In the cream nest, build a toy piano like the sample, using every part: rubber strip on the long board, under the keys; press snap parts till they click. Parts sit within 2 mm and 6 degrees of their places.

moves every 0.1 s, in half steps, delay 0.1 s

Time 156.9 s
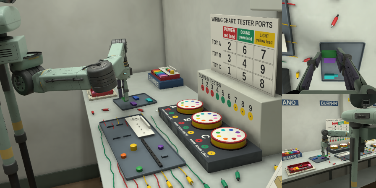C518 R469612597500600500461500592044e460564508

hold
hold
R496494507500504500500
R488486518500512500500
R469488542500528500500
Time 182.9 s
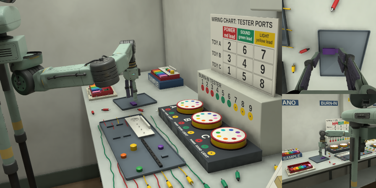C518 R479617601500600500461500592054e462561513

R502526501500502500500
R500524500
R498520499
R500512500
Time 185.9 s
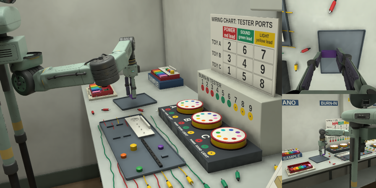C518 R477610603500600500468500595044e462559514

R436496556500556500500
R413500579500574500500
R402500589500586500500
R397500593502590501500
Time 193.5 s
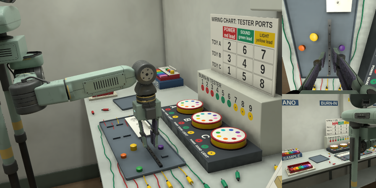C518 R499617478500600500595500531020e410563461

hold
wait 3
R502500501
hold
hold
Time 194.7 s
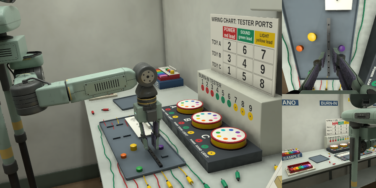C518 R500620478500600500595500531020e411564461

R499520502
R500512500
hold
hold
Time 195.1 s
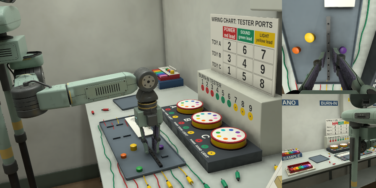C518 R499622478500600500595500531020e411566461

R500500500
hold
hold
hold
R500502500500500500486
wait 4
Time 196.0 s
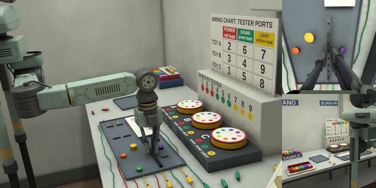C518 R499623478500600500595500531010e411566461

hold
hold
hold
hold
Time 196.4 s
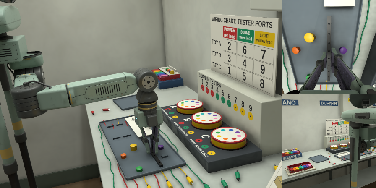C518 R499623478500600500595500531010e411566461

hold
R500484500
R500466500
R500454500
R500456500
R500470500
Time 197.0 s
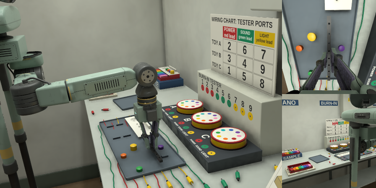C518 R500615478500600500595500531010e411562461

hold
hold
hold
hold
R497492508e500502500
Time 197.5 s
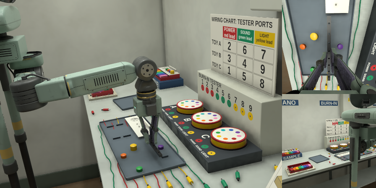C518 R499613478500600500595500531010e411561461

R494486520e500500500
R482490548
R471496579
R459500608
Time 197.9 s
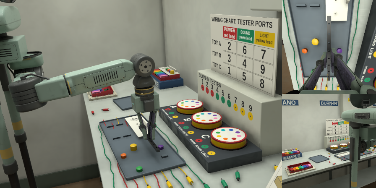C518 R496612487500600500595500531010e410561461

R455500621
R452500629502502501500
R451500631
R451500631
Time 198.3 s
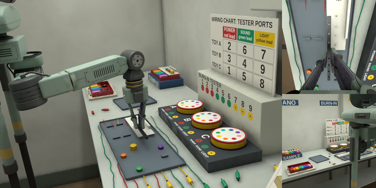C518 R486612513500600499595500530010e412559462

R452498629
R452498634502502501500
R453500632
R453502632
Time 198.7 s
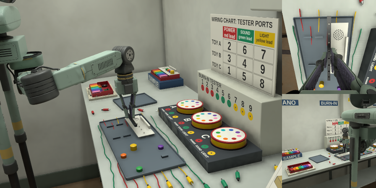C518 R476612540500600499596500529010e422556468

R453500632
R452500629e582490564
R452500629
R453500632502502501500
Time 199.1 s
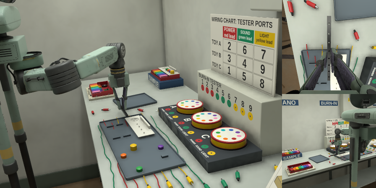C518 R465612570500600499596500529010e439553481

R454498630
R451500631
R453500628
R453500628503502499500
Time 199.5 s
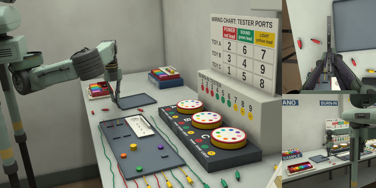C518 R455612597499600499596501528010e455549503

R453498632
R454500630
R454500630
R452500629
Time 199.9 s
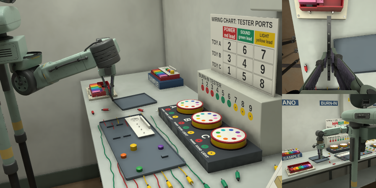C518 R445612624500600499596501527010e464546532

R452498629
R452498629501502498500
R455500629
R456500627
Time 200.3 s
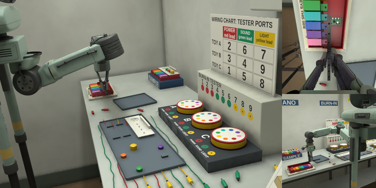C518 R435612650500600499596500526010e463545561

R458500621
R468500591
R479500560
R492506530
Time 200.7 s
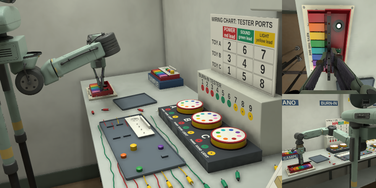C518 R428612667500600499596500526010e457546581

R499510512
R502508501
hold
hold
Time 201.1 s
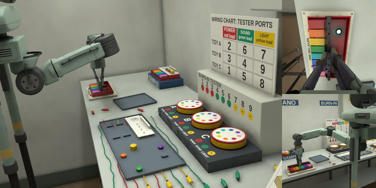C518 R428613668500600500596500526010e457547582

R502500501
hold
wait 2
R500502500500502500500
R500506500
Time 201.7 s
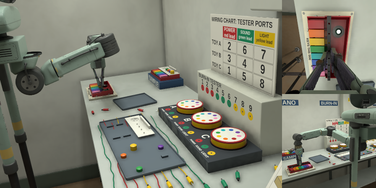C518 R428613668500600500597500526010e457547583

R500508500
R500508500
R500508500
R500508500
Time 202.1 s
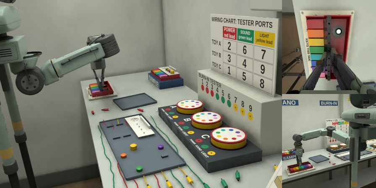C518 R428615668500600500597500526010e457548583

R500506500
hold
hold
R500502500500500500514
R500502500500500500505
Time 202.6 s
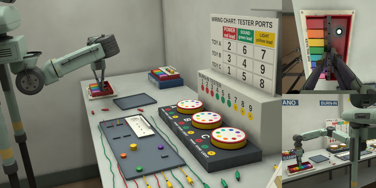C518 R428615668500600500597500526010e458548583

R500502500
hold
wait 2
R500496500
R500490500500500500486
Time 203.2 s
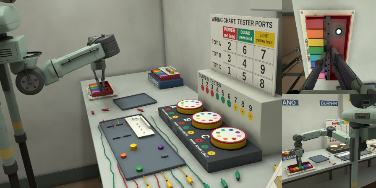C518 R428615668500600500597500526015e457548583

hold
R502496501
R502502501
R500506500
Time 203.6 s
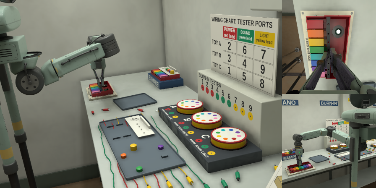C518 R429614668500600500597500526000e457548583

R500510500
R500510500
R500512500
R500512500
